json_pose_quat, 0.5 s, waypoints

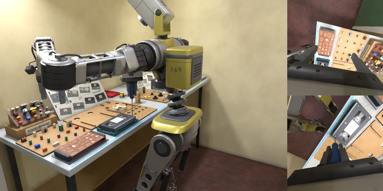R 238 -23 968, 2 0 -100, 65 76 1, 25. L 335 383 1043, 0 0 -100, 100 -1 0, 110. Base. Camera -421 881 1304, 52 -80 -30, -84 -54 -2
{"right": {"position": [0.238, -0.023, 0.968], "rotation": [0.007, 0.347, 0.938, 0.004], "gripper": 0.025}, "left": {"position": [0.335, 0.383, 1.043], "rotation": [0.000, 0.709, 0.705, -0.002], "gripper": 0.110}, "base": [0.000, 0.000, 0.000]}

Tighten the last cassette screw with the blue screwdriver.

{"right": {"position": [0.237, -0.021, 0.968], "rotation": [0.008, -0.231, 0.973, -0.005], "gripper": 0.015}}
